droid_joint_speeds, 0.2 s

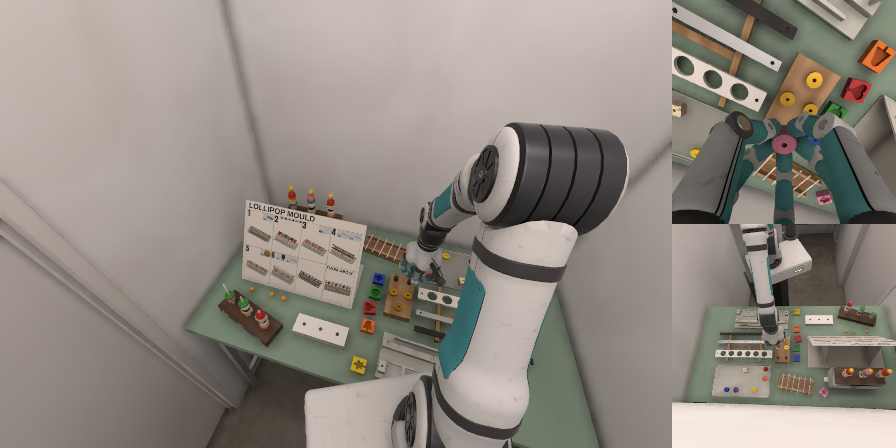R joints 19 20 125 0 35 -57, 463 -139 156, 1 0 -100, 79 62 0, 20, tips 0 -18 146, 18 -6 146, 11 14 146, -10 14 146, -17 -5 147. Torso joints 780. Base. Camera 22 175 878, 69 -10 -72, -14 -99 0

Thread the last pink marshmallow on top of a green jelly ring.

[-0.48, -0.37, 0.41, -0.07, -0.02, 0.65, 0.97, 0.000, 0.000, 0.000, 0.000, 0.000, 0.000, 0.000, 0.000, 0.000, 0.000, 0.000, 0.000, 0.000, 0.000, 0.000, 0.000, 0.000, 0.000, 0.00]
